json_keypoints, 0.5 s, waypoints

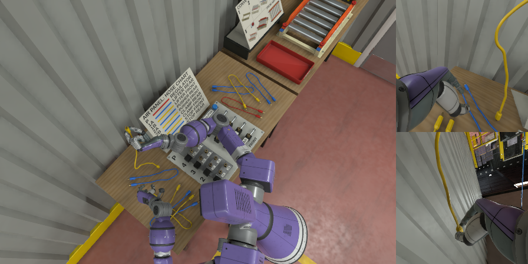R 626 -170 1333, 76 -28 59, 34 94 1, 3, tips 17 34 124, 17 58 125, 6 46 62, -10 43 55. L 583 -50 931, 17 -67 -73, -96 -26 2, 17, tips 15 -24 124, 15 -69 126, 6 -43 74, -10 -40 66. Base. Camera 206 234 2370, 13 -41 -90, -97 -25 -2
{"right": {"points": [534.7, -136.7, 1262.7, 621.8, -180.8, 1333.4, 629.7, -158.9, 1333.5], "thumb": [16.6, 33.6, 123.8], "index": [16.8, 57.9, 125.3], "middle": [6.3, 45.7, 62.0], "ring": [-9.8, 43.3, 55.2]}, "left": {"points": [563.4, 30.1, 1018.3, 565.5, -54.7, 931.5, 601.2, -44.9, 930.6], "thumb": [15.3, -24.2, 124.4], "index": [15.5, -68.9, 125.5], "middle": [6.0, -43.5, 74.0], "ring": [-9.8, -40.0, 66.5]}, "base": [0.0, 0.0, 0.000]}

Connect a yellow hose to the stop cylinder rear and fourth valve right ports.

{"right": {"points": [534.7, -136.9, 1262.7, 622.4, -179.5, 1333.4, 629.2, -160.7, 1333.5], "thumb": [16.9, 48.6, 118.7], "index": [18.8, 43.0, 119.4], "middle": [6.3, 45.7, 61.8], "ring": [-9.8, 43.3, 55.1]}, "left": {"points": [568.1, -68.9, 938.7, 559.6, -163.4, 862.9, 595.4, -154.1, 856.6], "thumb": [15.4, -23.8, 124.4], "index": [15.3, -69.4, 125.5], "middle": [5.9, -43.5, 73.9], "ring": [-9.7, -40.7, 66.2]}, "base": [-0.3, -0.1, 0.000]}
